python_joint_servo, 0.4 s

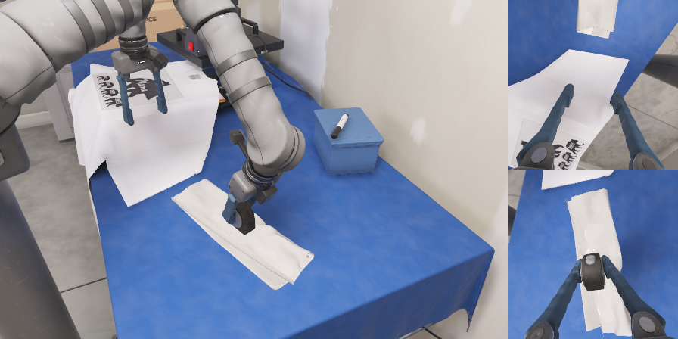R joints 109 -12 140 112 65 79 -22, 422 -297 87, 1 44 -90, 100 -2 0, 31. L joints 98 26 -102 116 -115 94 -32, 420 50 198, 0 0 -100, -100 3 0, 80. Camera 7 -785 664, 56 59 -59, 73 -69 1
right.servo_j([1.904, -0.204, 2.449, 1.962, 1.133, 1.382, -0.385])
right.gripper.move(0.031)
left.servo_j([1.716, 0.460, -1.786, 2.020, -2.014, 1.648, -0.556])
left.gripper.move(0.080)

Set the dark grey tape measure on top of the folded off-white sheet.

right.servo_j([1.861, -0.115, 2.380, 1.870, 1.057, 1.438, -0.407])
right.gripper.move(0.000)
left.servo_j([1.716, 0.460, -1.786, 2.021, -2.014, 1.648, -0.557])
